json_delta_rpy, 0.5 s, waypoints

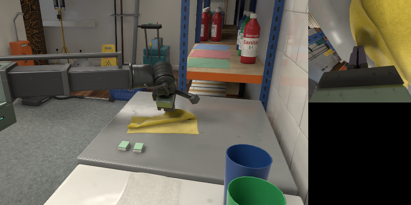R 685 378 895, 1 57 -82, 0 -82 -57, 2. Camera 850 -484 1259, -23 90 -37, 97 25 0

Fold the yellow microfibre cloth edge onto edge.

{"arm": {"position": {"x": 12.6, "y": -25.9, "z": 6.6}, "rotation": {"roll": 3.3, "pitch": 0.5, "yaw": 21.4}, "grip": 0.00}}
